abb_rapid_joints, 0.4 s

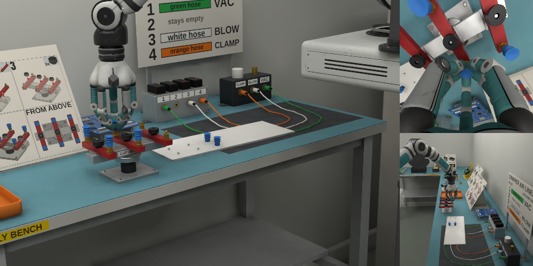R joints -42 53 77 1 49 40, 535 440 994, 0 2 -100, 100 4 0, 12, tips 0 -14 146, 13 -4 147, 8 11 146, -8 11 147, -13 -4 146. Torso joints 833. Camera -722 1301 1399, 71 -64 -28, -67 -74 -3
MoveAbsJ [-42.4,53.3,77.0,0.8,48.7,39.7], vmax, fine, tool0;
g_MoveTo 12.0;
Set_thumb [0.0,-13.9,146.4];
Set_index [13.3,-3.7,146.9];
Set_middle [8.3,11.2,146.2];
Set_ring [-8.4,11.4,146.7];
Set_little [-13.1,-4.5,145.9];
Set_torso [832.9];

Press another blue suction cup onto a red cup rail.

MoveAbsJ [-42.5,53.2,77.0,0.8,48.7,39.8], vmax, fine, tool0;
g_MoveTo 16.0;
Set_thumb [0.0,-15.7,146.4];
Set_index [14.8,-4.0,147.0];
Set_middle [9.1,12.4,146.0];
Set_ring [-9.2,12.5,146.4];
Set_little [-14.4,-4.7,146.0];
